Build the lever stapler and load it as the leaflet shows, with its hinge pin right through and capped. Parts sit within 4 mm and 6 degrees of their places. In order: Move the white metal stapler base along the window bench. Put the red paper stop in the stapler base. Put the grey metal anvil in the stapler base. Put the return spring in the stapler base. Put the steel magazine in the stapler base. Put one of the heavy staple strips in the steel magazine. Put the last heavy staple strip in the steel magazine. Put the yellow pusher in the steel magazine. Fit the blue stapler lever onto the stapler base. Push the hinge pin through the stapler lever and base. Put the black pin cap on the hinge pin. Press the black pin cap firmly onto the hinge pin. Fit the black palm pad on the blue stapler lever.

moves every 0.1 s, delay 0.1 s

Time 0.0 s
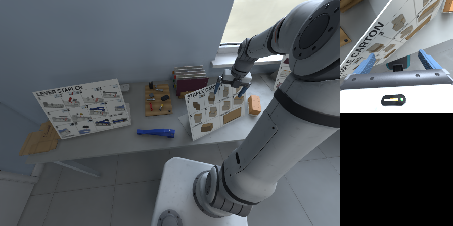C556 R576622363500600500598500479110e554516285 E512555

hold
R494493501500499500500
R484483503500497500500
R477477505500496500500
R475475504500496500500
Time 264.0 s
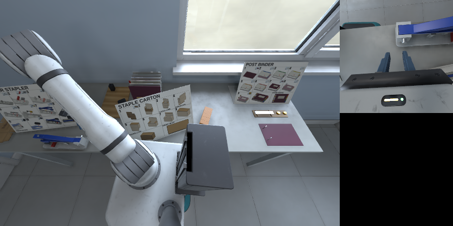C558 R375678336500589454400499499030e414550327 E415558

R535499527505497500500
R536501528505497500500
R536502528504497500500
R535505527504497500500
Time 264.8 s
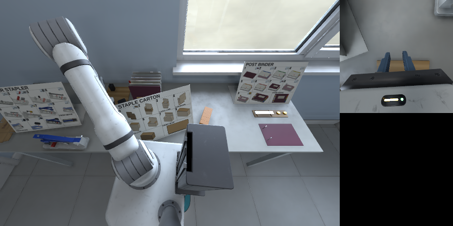C558 R406682359502593464400499492030e431548339 E415558

R528512518503498500500
R520514513
R512514509
R506511505
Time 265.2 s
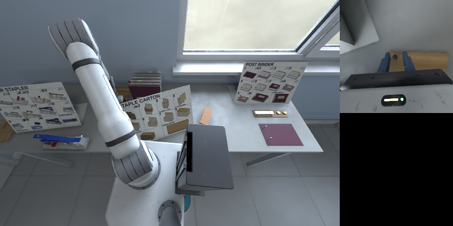C558 R415688366503594466401499490030e435552345 E415558

R503508502
hold
hold
hold
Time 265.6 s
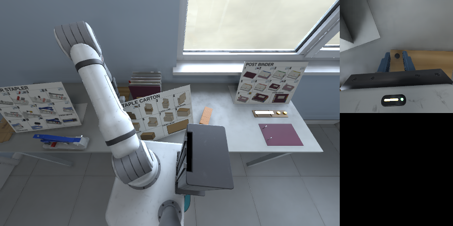C558 R416690366503594466401500490030e435553346 E415558

hold
R500502500
R499505500
R498508500
R498510500500500500497
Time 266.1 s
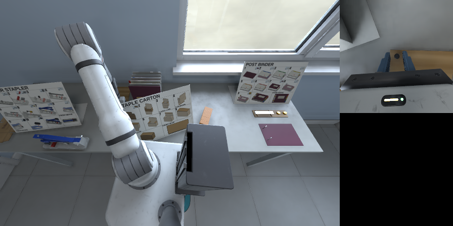C558 R416692366503594466401500490030e434555347 E415558

R499508500500500500507
R500506500
R500504500
hold
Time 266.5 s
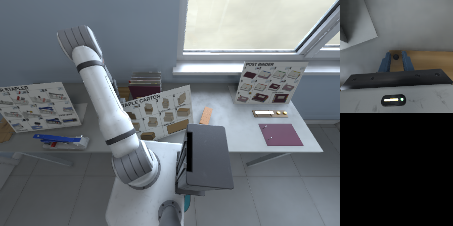C558 R416695366503594466401500490027e433557348 E415558

R500501500
hold
R500500500500500500503
hold
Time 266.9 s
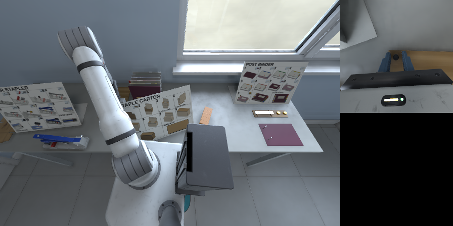C558 R416695366503594466401500490030e433557348 E415558

R500500500500500500496
hold
hold
R500499500500500500492
hold
